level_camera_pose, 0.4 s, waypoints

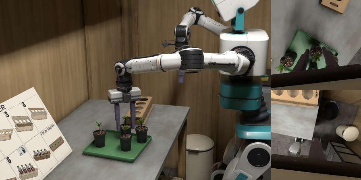R 225 544 1846, 0 100 0, 24 0 97, 0. L -58 620 1429, 0 100 0, 95 0 30, 51. Base. Camera 681, -1 30 95, 100 3 0
R556636712500600500524500597000 L486655607500600500595500530051 B500500500

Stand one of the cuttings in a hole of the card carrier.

L485649608500600500595500530048
